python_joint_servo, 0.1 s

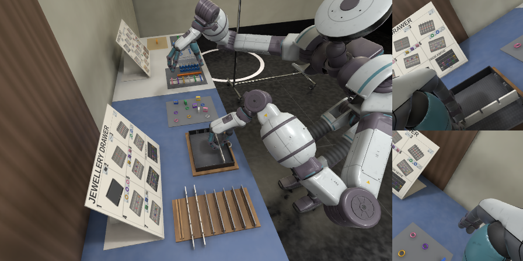R joints 114 52 -44 111 -115 103 -136, 746 -274 234, 0 0 -100, 100 0 0, 119, tips 21 -13 152, 30 130 154, 6 130 155. L joints 96 41 -51 125 42 -95 57, 718 96 46, 9 -3 -100, -99 10 -10, 0, tips 21 -48 152, 29 -66 154, 6 -67 154. Torso joints 280. Base. Camera 966 719 742, -17 -71 -68, -96 28 -5
right.servo_j([1.981, 0.907, -0.762, 1.934, -2.015, 1.790, -2.376])
right.gripper.move(0.119)
right.move_thumb(0.021, -0.013, 0.152)
right.move_index(0.030, 0.130, 0.154)
right.move_middle(0.006, 0.130, 0.155)
left.servo_j([1.677, 0.716, -0.894, 2.173, 0.729, -1.665, 0.995])
left.gripper.move(0.000)
left.move_thumb(0.021, -0.048, 0.152)
left.move_index(0.029, -0.066, 0.154)
left.move_middle(0.006, -0.067, 0.154)
torso.move(0.280)
base.move(0.000, 0.000, 0.000)

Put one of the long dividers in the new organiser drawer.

right.servo_j([1.983, 0.907, -0.761, 1.933, -2.015, 1.791, -2.376])
left.servo_j([1.672, 0.725, -0.914, 2.174, 0.720, -1.645, 1.005])
left.move_thumb(0.021, -0.059, 0.148)
left.move_index(0.030, -0.058, 0.151)
left.move_middle(0.006, -0.063, 0.152)
torso.move(0.279)
